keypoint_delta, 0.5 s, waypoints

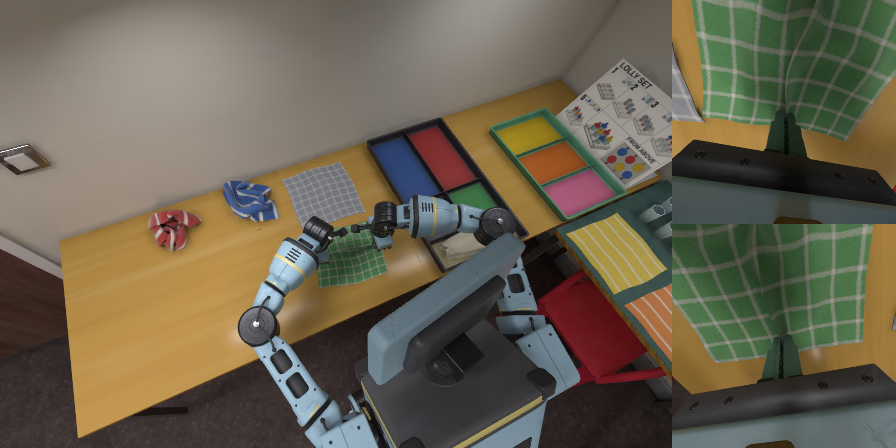R 185 1110 502, 0 100 0, -29 0 96, 2. L -15 1110 448, 0 100 0, 21 0 -98, 2. Base. Camera 1943, 4 89 46, 100 -4 0

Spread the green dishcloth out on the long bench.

R499488499499499503502499494 L498488496500499504502499495 B500500500
